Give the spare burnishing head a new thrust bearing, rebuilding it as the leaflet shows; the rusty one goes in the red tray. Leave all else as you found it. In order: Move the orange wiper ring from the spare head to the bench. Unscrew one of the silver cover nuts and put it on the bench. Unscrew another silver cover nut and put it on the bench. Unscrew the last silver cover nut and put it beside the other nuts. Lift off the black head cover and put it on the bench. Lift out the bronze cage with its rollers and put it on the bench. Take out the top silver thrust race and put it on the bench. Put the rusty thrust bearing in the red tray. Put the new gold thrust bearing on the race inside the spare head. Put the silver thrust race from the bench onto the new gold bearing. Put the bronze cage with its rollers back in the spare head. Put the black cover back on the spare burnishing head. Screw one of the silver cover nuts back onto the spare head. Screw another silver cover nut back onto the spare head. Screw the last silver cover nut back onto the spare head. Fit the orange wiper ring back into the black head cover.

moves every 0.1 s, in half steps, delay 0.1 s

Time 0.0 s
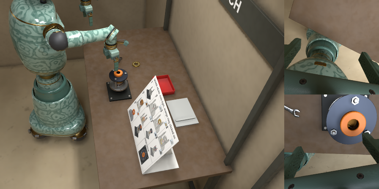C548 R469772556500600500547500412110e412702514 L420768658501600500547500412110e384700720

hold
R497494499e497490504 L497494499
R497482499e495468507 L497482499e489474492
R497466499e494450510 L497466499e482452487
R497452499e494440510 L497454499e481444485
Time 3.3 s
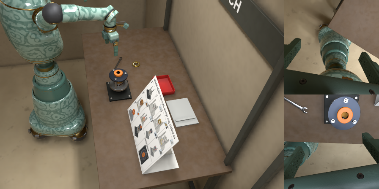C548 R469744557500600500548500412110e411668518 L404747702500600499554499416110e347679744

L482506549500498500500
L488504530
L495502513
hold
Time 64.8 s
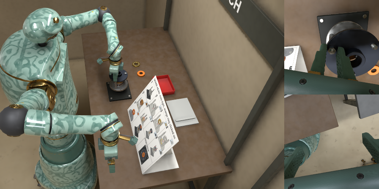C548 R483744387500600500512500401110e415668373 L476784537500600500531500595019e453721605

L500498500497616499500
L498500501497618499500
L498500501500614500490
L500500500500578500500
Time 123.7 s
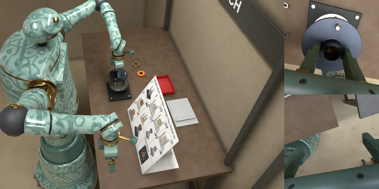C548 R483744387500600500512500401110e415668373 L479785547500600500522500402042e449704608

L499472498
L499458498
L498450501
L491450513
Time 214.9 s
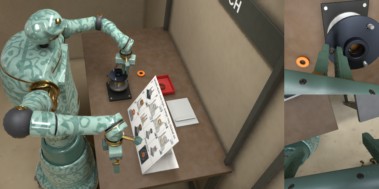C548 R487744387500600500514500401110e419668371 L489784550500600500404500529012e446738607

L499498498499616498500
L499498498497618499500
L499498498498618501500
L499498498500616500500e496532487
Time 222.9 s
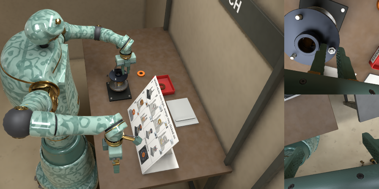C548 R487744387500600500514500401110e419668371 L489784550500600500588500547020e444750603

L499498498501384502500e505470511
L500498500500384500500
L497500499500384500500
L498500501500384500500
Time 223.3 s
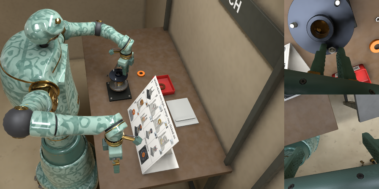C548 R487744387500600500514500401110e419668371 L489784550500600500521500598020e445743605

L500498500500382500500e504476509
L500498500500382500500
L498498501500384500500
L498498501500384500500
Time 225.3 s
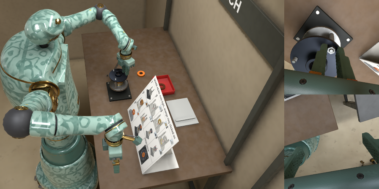C548 R487744387500600500514500401110e419668371 L489784550500600500570500428012e449718609

hold
L500498500500528500500
L500498500500574500497
L499498498500606500497
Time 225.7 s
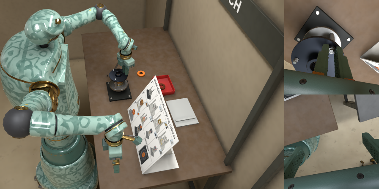C548 R487744387500600500514500401110e419668371 L489784550500600500550500414012e449720609

L499498498498616501505
L499498498498616501500
L499498498499616498500e496530500
L499498498499616498500
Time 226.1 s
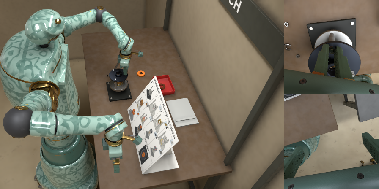C548 R487744387500600500514500401110e419668371 L489784550500600500467500406012e448725609

L499498498498618501500
L501498497498618501500
L501498497499616498500
L501498497499616498500
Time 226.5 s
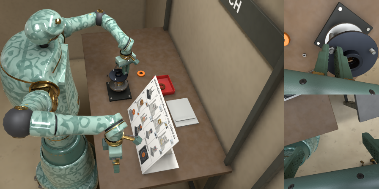C548 R487744387500600500514500401110e419668371 L489784550500600500406500465012e447730609

L498498496500618500500
L498498496500618500500
L498498496497618499500e494528496
L498498496497616499500
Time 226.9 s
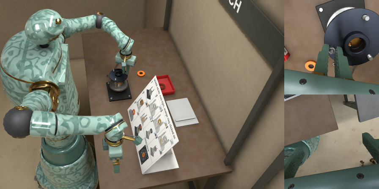C548 R487744387500600500514500401110e419668371 L490784550500600500413500549012e446735608

L498498496500616500500
L498498496500618500500e497530490
L498498496498618501500
L498498496498616501500
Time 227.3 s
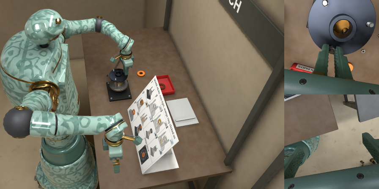C548 R487744387500600500514500401110e419668371 L490784550500600500482500598012e446740606

L499498498497616499500
L499498498497618499500
L497498499499618498500e496534487
L497498499500616500500
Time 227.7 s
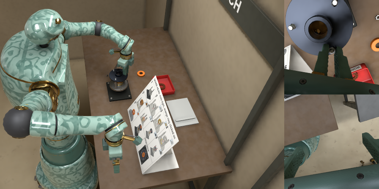C548 R487744387500600500514500401110e419668371 L490784550500600500564500577012e445746604

L499498498500616500500
L499498498499592498500
L500498500499546498500
hold
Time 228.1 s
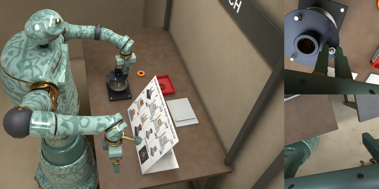C548 R487744387500600500514500401110e419668371 L489784550501600500597499524012e444751602

hold
L500498500500498500515
L500498500500498500508
hold
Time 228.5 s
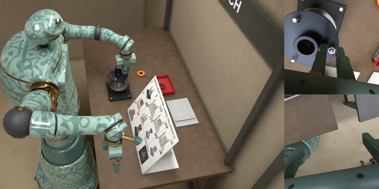C548 R487744387500600500514500401110e419668371 L490784550500600500597500525020e444751602

hold
L498500501500492500500
L498500501500452500500e500492504
L497500499500410500500
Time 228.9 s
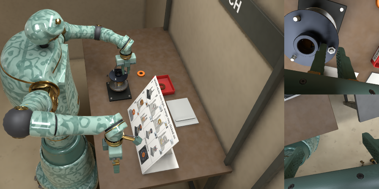C548 R487744387500600500514500401110e419668371 L489784550500600500592500539020e444750603

L499500498500388500500
L500498500500384500500e504472513
L498498501498382501500
L498498501500382500500
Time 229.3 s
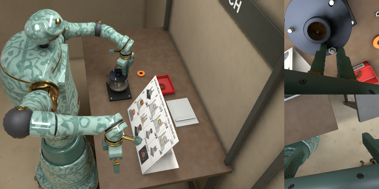C548 R487744387500600500514500401110e419668371 L489784550500600500531500595020e445744605

L500498500500384500500
L500498500500384500500e504476507
L500500500500384500500
L498500501500382500500
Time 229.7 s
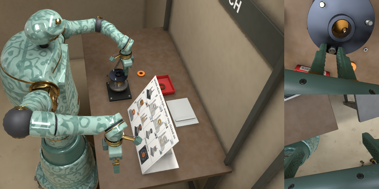C548 R487744387500600500514500401110e419668371 L489784550501600500448500585020e446738607

L498498501500382500500
L500498500498384501500
L500498500498384501500e502482504
L498500501501384502500
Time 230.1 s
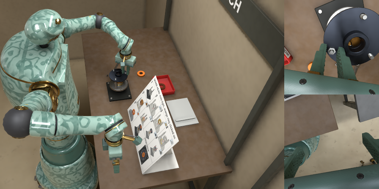C548 R487744387500600500514500401110e419668371 L490784550501600500401501514020e447733608

L497500499501384502500
L500498500500384500500
L500498500500382500500
L500498500500382500500
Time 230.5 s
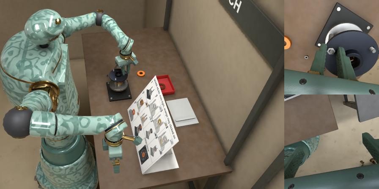C548 R487744387500600500514500401110e419668371 L489784550500600500426500433020e447727609

L500498500500384500500
L498500501500384500500e501482502
L498500501500384500500
L500498500500384500500
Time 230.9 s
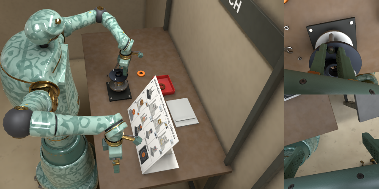C548 R487744387500600500514500401110e419668371 L489784550501600500503500400020e448723609

L500498500500384500500
L499498498500390500489
L497500499500430500500
hold
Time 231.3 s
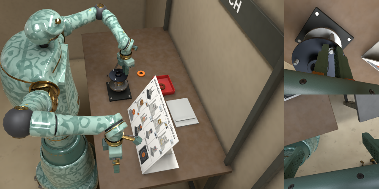C548 R487744387500600500514500401110e419668371 L489784550500600500569500428012e449718609

hold
L499500498498508501497
L499500498498550501497
L499500498500594500505
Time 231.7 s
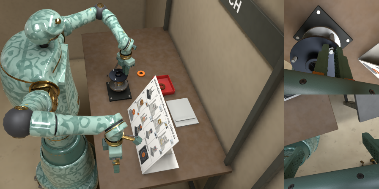C548 R487744387500600500514500401110e419668371 L489784550500600500559500419012e449719609

L499500498500614500500e496528502
L499500498500618500500
L499500498498618501500
L499500498498620501500
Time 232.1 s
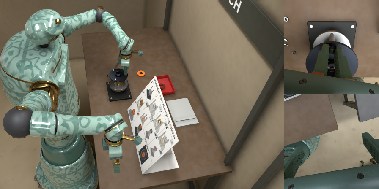C548 R487744387500600500514500401110e419668371 L489784550500600500478500402012e448724609

L499500498497620499500
L499500498499618498500
L499500498500618500500
L499500498500620500500
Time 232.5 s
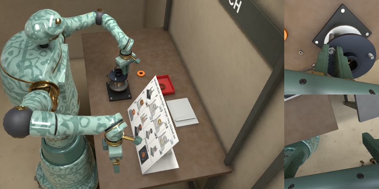C548 R487744387500600500514500401110e419668371 L489784550500600500411500454012e447728609

L499500498498620501500e496530496
L499500498497618499500
L499500498499618498500
L499500498499618498500
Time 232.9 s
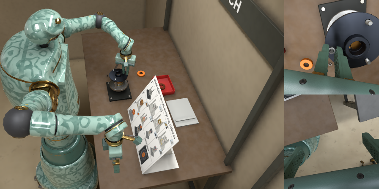C548 R487744387500600500514500401110e419668371 L489784550500600500408500539012e446734608

L499500498500618500500
L499500498500618500500
L499500498500618500500e496532491
L499500498498618501500
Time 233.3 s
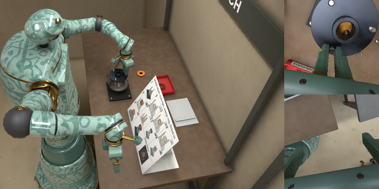C548 R487744387500600500514500401110e419668371 L489784550500600501471499596012e446739607

L499500498497618499500
L499500498497618499500
L499498498499618498500e496532488
L499498498500616500500
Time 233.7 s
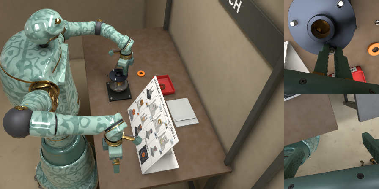C548 R487744387500600500514500401110e419668371 L489784550500600500555500584012e445745605

L499498498500616500500
L499498498497610499500
L499498498497568499500
L499498498500524500500
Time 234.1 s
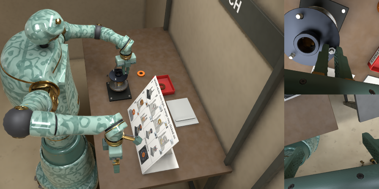C548 R487744387500600500514500401110e419668371 L489784550500600500596500526012e444750602

L499498498500504500500
hold
hold
L499498498500500500514
L499498498500500500508
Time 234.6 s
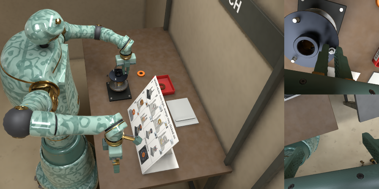C548 R487744387500600500514500401110e419668371 L489784550500600500597500524021e444750602

hold
hold
L498500501500492500500
L500500500500452500500e499496503
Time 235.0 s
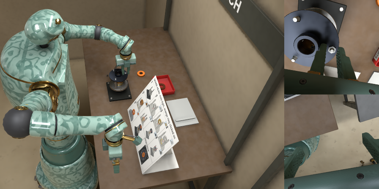C548 R487744387500600500514500401110e419668371 L489784550500600500596500526020e444750602

L500500500500408500500
L501500502500386500500
L499498503500382500500
L498498501500384500500e504474512
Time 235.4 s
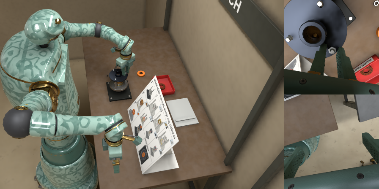C548 R487744387500600500514500401110e419668371 L489784550500600500551500586020e445745605

L500498500500384500500
L500498500500384500500
L500498500500384500500
L498500501500384500500e503478505
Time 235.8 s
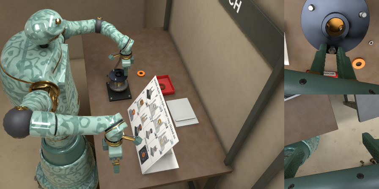C548 R487744387500600500514500401110e419668371 L490784550500600500467500595020e446739607

L498500501500382500500
L498500501500382500500
L500498500500384500500
L500498500501384502500
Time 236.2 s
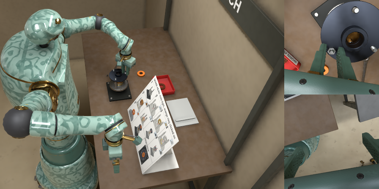C548 R487744387500600500514500401110e419668371 L489784550501600500406501535020e446734608

L500498500501384502500e505482502
L497500499500384500500
L497500499500384500500
L500498500500382500500
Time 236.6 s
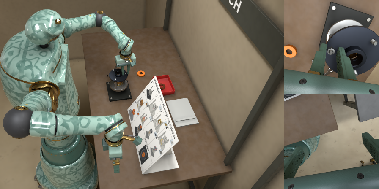C548 R487744387500600500514500401110e419668371 L489784550500600500413500451020e447729609

L500498500500382500500
L498498501500384500500
L498498501500384500500
L500500500500384500500
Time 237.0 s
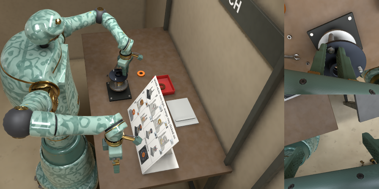C548 R487744387500600500514500401110e419668371 L489784550500600500482500402020e448724609

L500500500500384500500
L500498500500384500500e502484499
L500498500500390500489
L500500500500430500500
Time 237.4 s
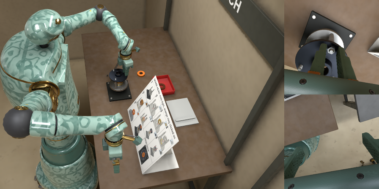C548 R487744387500600500514500401110e419668371 L490784550500600500562500421020e449719609

L497500499
hold
L499500498498508501494
L499500498498548501494
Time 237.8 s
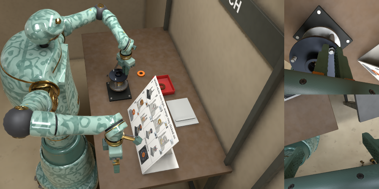C548 R487744387500600500514500401110e419668371 L489784550500600501569500427012e449719609

L499500498497590499500
L499500498497610499500
L499500498500614500500
L499500498500614500500
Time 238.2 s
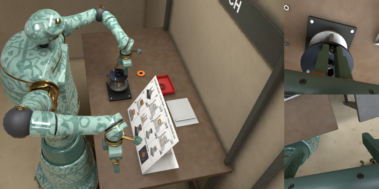C548 R487744387500600500514500401110e419668371 L489784550500600500502500400012e448723609

L499500498498612501500
L499500498498612501500
L499500498497614499500
L499500498499614498500e495530498
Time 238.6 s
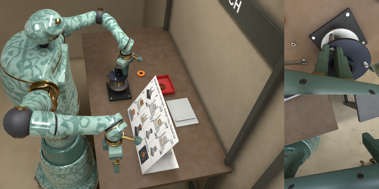C548 R487744387500600500514500401110e419668371 L489784550500600500427500431012e448727609

L499500498500614500500
L499500498500614500500
L499500498498612501500
L499500498498612501500
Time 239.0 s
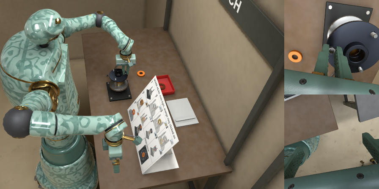C548 R487744387500600500514500401110e419668371 L489784550500600500400500508012e447732608

L499500498499614498500
L499500498499614498500
L499500498498612501500e496530493
L499500498500612500500
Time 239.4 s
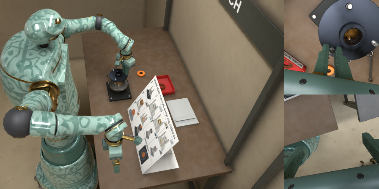C548 R487744387500600500514500401110e419668371 L489785550500600500439500580012e446737607

L499500498499612498500
L499500498497612499500
L499500498498608501500
L499500498500584500500
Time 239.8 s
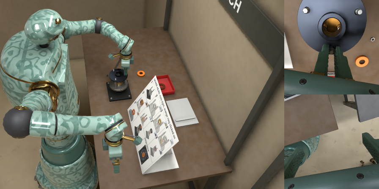C548 R487744387500600500514500401110e419668371 L489785550500600500517500598012e445742606

L499500498499556498500
L499500498499542498500e497518495
L499500498500540500500
L499500498500540500500
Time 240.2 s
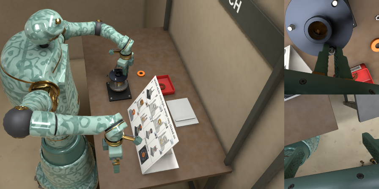C548 R487744387500600500514500401110e419668371 L489785550500600500552500586012e445745605

L499500498500538500500
L499500498500526500500
hold
hold
